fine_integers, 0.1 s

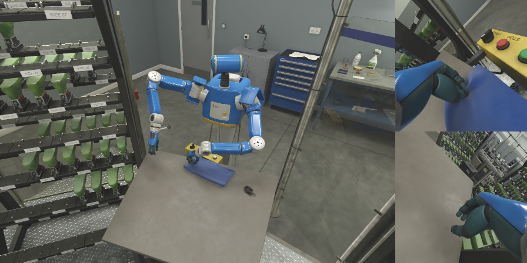R 592 -291 131, 0 0 -100, 99 12 0, 25, tips 16 27 124, 21 67 126, 4 67 125. L 481 -56 17, 0 -1 -100, 12 99 -1, 3, tips 16 -39 123, 21 -56 124, 4 -58 123. Base. Camera 1486 431 1116, -73 -33 -59, -41 91 0
59199,-29078,13149,-20816,-23501,41,2529,1560,2684,12439,2114,6728,12573,372,6699,12532,48116,-5577,1724,1941,31326,-90,301,1559,-3895,12277,2127,-5605,12421,401,-5787,12344,0,0,0

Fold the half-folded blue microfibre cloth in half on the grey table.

59287,-29086,13091,-20812,-23495,60,2533,1548,2638,12442,2118,6784,12550,375,6702,12528,48144,-5258,1485,1941,31375,23,0,1657,-5280,11761,2077,-4714,12102,473,-5411,12248,-1,2,0
